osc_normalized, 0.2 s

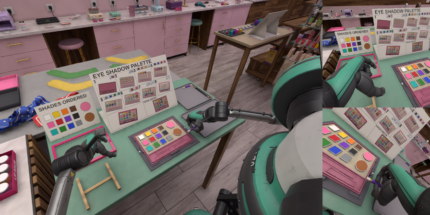R 323 -309 27, 0 0 -100, 92 -40 0, 0, tips 18 36 106, 19 55 108, 6 45 65, -10 41 57, -21 41 52. L 539 31 108, -20 -53 -82, -94 35 0, 45, tips 15 -6 124, 15 -87 126, 6 -44 74, -10 -40 66, -22 -39 59. Base. Camera 171 262 658, 39 -65 -66, -85 -53 3

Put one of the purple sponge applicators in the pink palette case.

[0.027, 0.187, -0.001, 0.000, 0.000, 0.000, 0.99, 0.000, 0.000, 0.000, 0.000, 0.000, 0.000, 0.000, 0.000, 0.000, 0.000, 0.000, 0.000, 0.000, 0.000, 0.000, 0.000, 0.000, 0.000, 0.000, 0.000, 0.000, 0.07, 0.000, 0.000, 0.000, 0.000, 0.000, 0.000, 0.000, 0.000, 0.000, 0.000, 0.000, 0.000, 0.000, 0.000, 0.000, 0.000, 0.000, 0.000]
